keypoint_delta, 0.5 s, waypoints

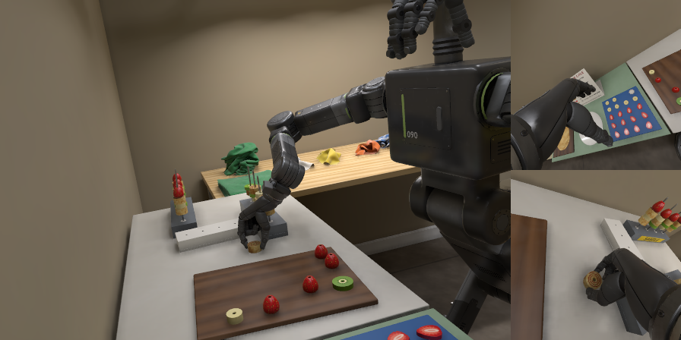R -64 463 1057, -7 98 -16, -92 0 40, 18, tips 15 24 124, 15 70 125, 7 44 72, -10 40 63, -21 39 57. L 232 -3 559, 0 100 0, 93 0 36, 96, tips 15 12 123, 21 -106 124, 4 -106 125, -13 -107 122, -28 -104 102. Base. Camera 480, -3 23 97, 99 13 0

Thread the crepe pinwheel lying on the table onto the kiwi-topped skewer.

R499475504486500505514499493t501510498i501489498m500500494r500500494l500501496 L500500500 B500500500
